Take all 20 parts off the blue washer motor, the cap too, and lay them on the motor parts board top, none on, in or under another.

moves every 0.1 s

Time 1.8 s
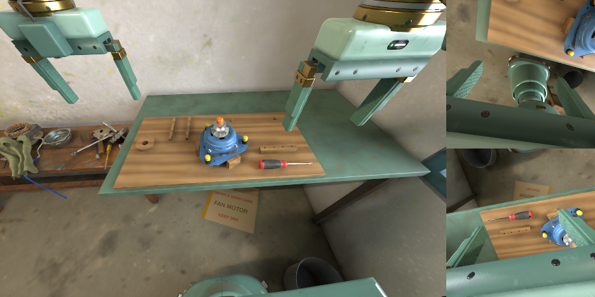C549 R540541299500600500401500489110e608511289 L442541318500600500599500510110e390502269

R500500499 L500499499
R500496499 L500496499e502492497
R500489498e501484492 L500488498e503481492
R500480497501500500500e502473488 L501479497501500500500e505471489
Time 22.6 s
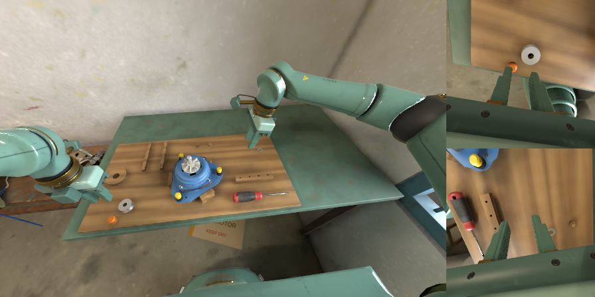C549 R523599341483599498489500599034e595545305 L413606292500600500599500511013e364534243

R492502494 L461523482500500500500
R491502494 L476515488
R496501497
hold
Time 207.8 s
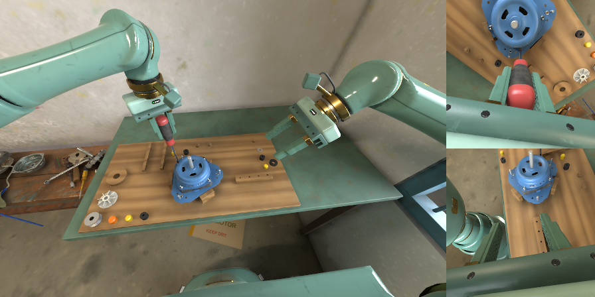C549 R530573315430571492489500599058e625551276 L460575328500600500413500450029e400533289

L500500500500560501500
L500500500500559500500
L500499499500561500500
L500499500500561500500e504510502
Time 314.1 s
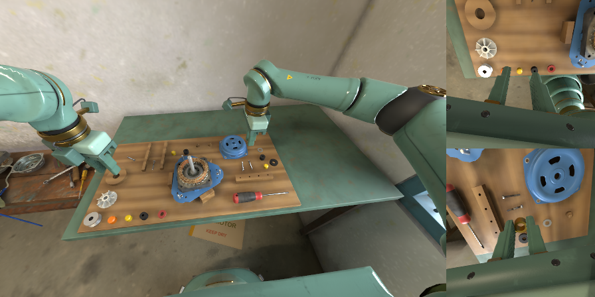C549 R526600344500600499489501599018e589543308 L425586305500600500599500484031e373516257

R544523520501500500500 L532500510
R543523520 L542499513
R542523519 L548499515
R538524517 L550499515
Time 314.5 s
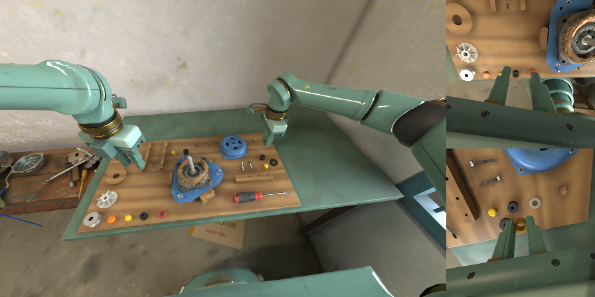C549 R545610352500600500489500599018e598547303 L442587310499600500599501484031e384511271

R526528512 L550499515
R515531506 L549499516
R506528502 L548499515
R501522501 L546499514
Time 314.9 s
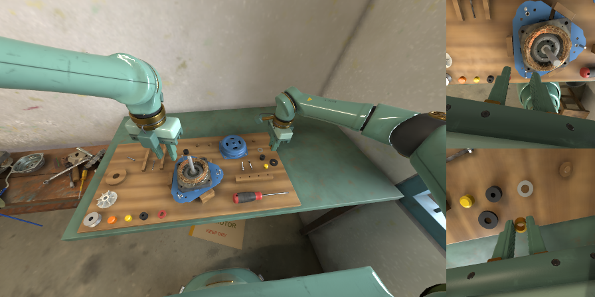C549 R553622356501600500489501599018e599553302 L461587316499600499599501484031e402509284

R499515500 L537499511
R499510499 L525499508
R499505499 L512499504
hold
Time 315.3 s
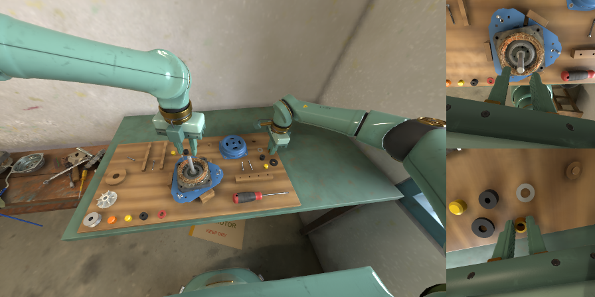C549 R553628356501600500489500599018e598555302 L475587320499600499599500484031e413509289

hold
hold
R500500499500500501500
hold
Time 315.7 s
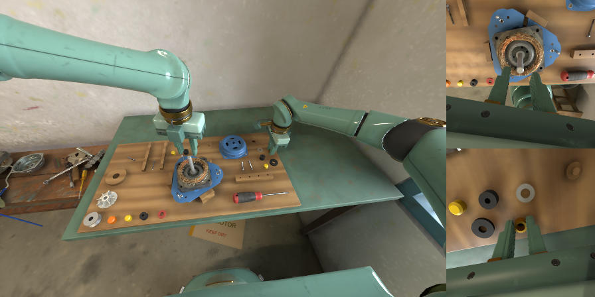C549 R553628356500600500489500599018e598555302 L475587320500600500599500484031e413509289

hold
L499500499
hold
hold
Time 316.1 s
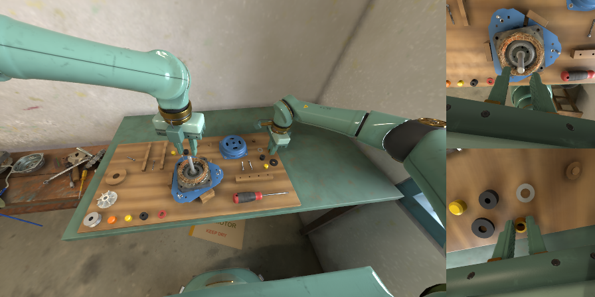C549 R553628356500600500489500599018e598555301 L475587320500600500599500484031e412509289

hold
R500500500500500500515 L500510500
R500498500500500500513 L500522500
R500490500 L500532500
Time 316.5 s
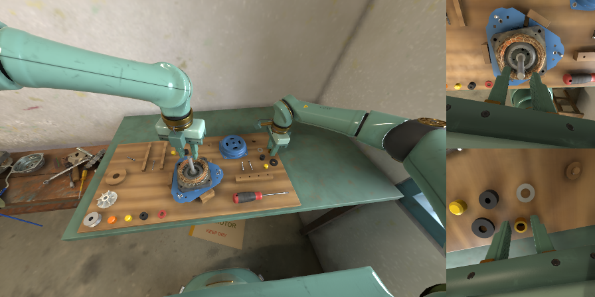C549 R553628356500600500489500599031e598555301 L475593320500600500599500484031e413512290

R499481499500500500540 L500534500
R496474497500499501540 L500527499
R490471494499499503540 L500516499
R478471489498498507539e503495499 L500507499
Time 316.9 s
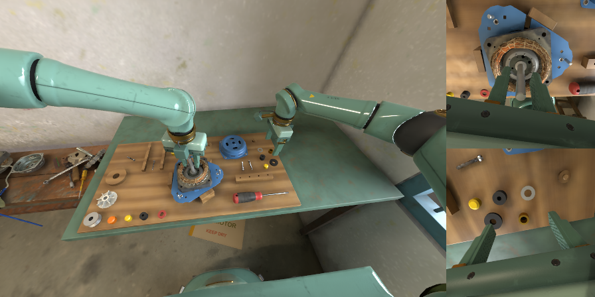C549 R550617354496600500488500599095e600551301 L475603320500600500599500484031e413518293

R468473484498497511500 L500502499500500500470
R463475480497496514500
R460474479497496515500 L500499500
R459474479497496515500
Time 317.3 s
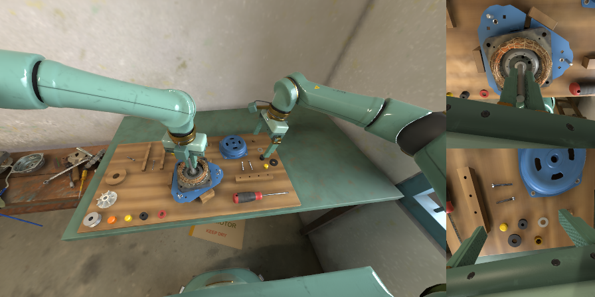C549 R533606346477597495482501598110e601551301 L475603320500600499599500484011e413519293

R461474480497496514500
R470480485498497511500
R480487490498498507500
R490493494499499504500
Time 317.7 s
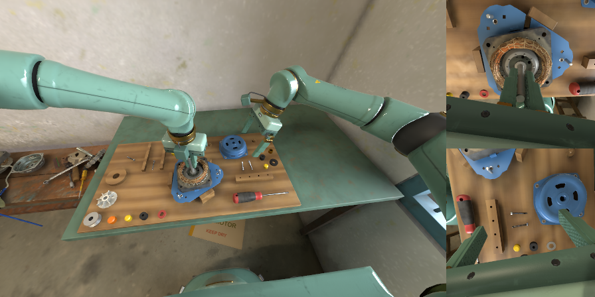C549 R522598341464593491479501598110e599552301 L475603320500600499599500484011e413519293

hold
hold
hold
L500488500
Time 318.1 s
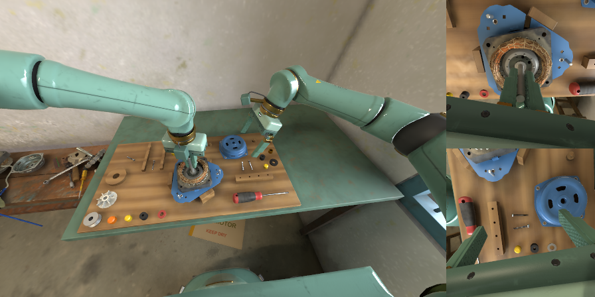C549 R522598341463593492478500598110e600552301 L475603320500600499599500484011e413519293

L500477500
L500464499
L500456499
L500454500
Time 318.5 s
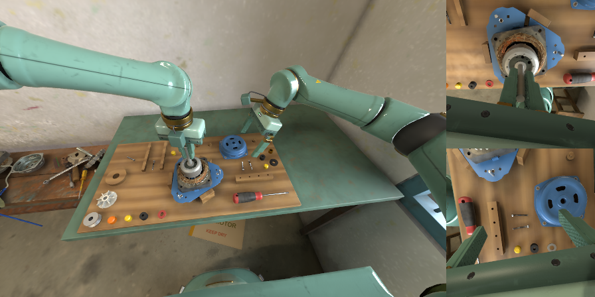C549 R522598341463593491478501598110e600552301 L474591320500600499599500484011e413512290

L499457500
L493465500501501500500
L485473500501502500500
L470485501501505499500
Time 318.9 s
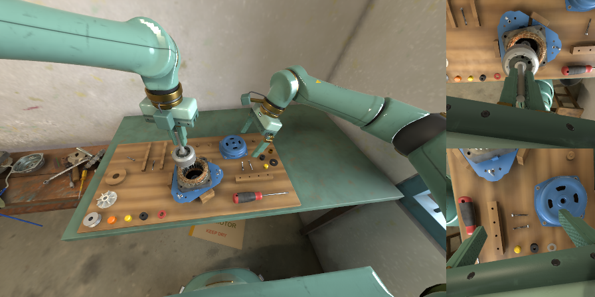C549 R522598341463593491478501598110e599552301 L470576320500600500598500481011e409504286

L456495502500507499500
L448501502500507500500e463509481
L447503501500507501500e464510479
R500499499 L446505501500508501500e464515478
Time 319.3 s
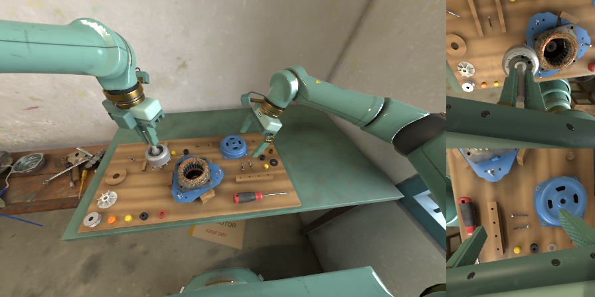C549 R522598341463593491479500598110e600552301 L448578322500600500596500470011e394509278

R499499498 L446508501500509500500e467518478
R491500495500500501500 L446510502500509500500e469520477
R482500491499499502500 L446509502500508500500e474518478
R470500485499499503500 L446508502500508500500e476518477
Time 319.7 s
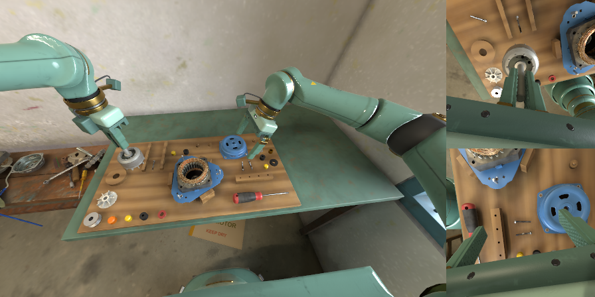C549 R518598339462592491478501598110e598553302 L428582323500600500592500460011e380517268

R461500480499499504500 L446509501500508500500e480517479
R456500478499499505500 L447510501500509501500e483515480
R455500478500499505500 L451511502500509501500
R456500478500499505500 L463515502500506500500
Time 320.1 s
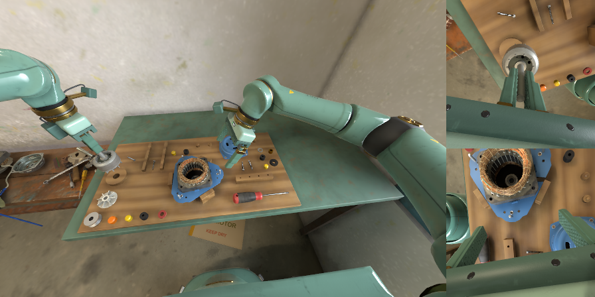C549 R497599329456589489476500597110e589557305 L403588324500600500585500447011e372524259

R458500479499498505500 L476520501500503500500
R468499484499499504500 L488521500
R478499489 L496519499
R490499494500500502500 L500510499
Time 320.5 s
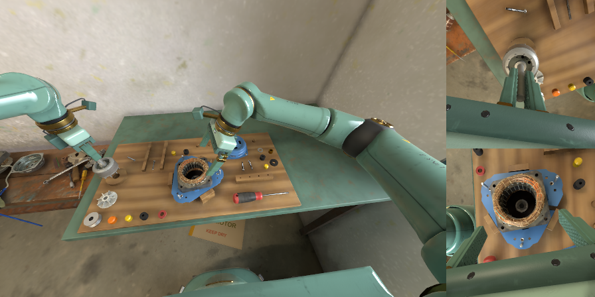C549 R484599323452587488475500597110e580560308 L398598324500600500584500446011e371530258

hold
hold
hold
R500500499
hold
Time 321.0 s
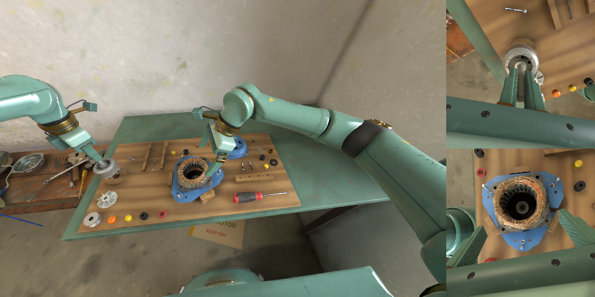C549 R484599323451587488475500597110e580561308 L398598324500600500584500446011e371530258

hold
L502496499
hold
hold
hold
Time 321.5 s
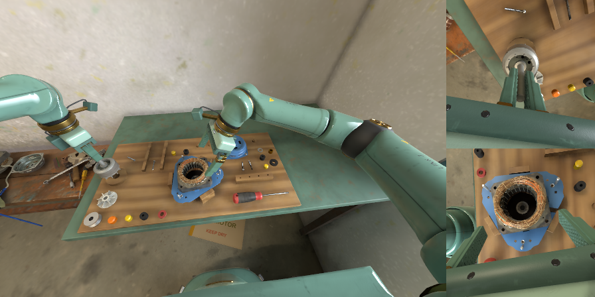C549 R484599323451587488475500597110e579561308 L398598324500600500584500446011e371530258

L500499500
L500501500
L501502499
L501502499
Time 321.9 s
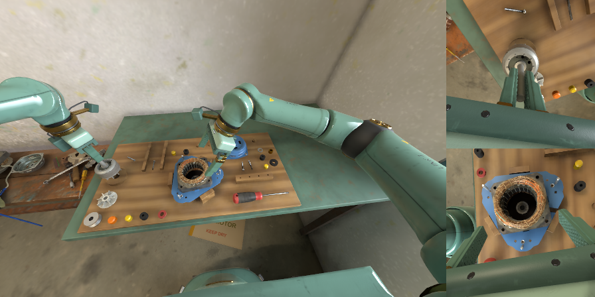C549 R484599323451587488475500597110e579561308 L398600325500600500584500446011e371530258

L500503499
L500503499
L500503499
L501502499
